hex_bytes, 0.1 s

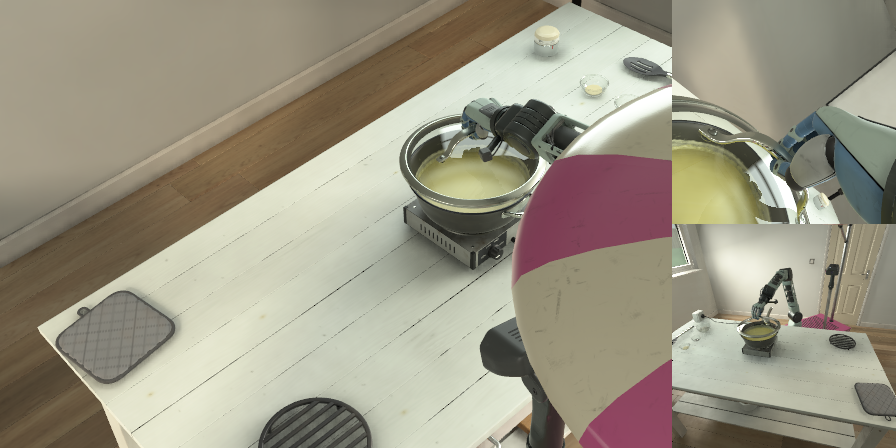R 161 1234 1544, -16 89 43, -48 -45 75, 0, tips 14 35 102, 18 46 105, 3 44 104, -11 48 101, -23 41 90. Camera 1486, -6 69 73, 100 8 0

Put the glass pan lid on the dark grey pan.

7FE7F9825800800800FFF800800800800800800800800800800800800800800800
